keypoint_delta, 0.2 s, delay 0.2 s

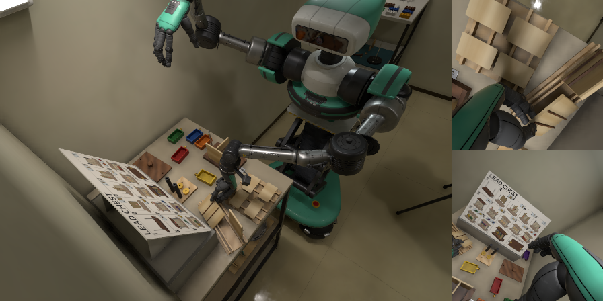R -165 373 678, 0 100 0, -67 0 -74, 96, tips 15 -12 123, 21 106 124, 4 106 125, -13 107 122, -28 104 102. L -118 813 433, -73 57 -39, -50 -82 -27, 2, tips 15 -38 123, 24 -56 125, 6 -55 125, -11 -42 56, -22 -42 51. Base. Camera 1672, -7 78 63, 100 9 0

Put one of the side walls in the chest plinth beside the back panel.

L500488496504512510500503508t501493498i499505498m500503498r500500500l501501501 B500500500
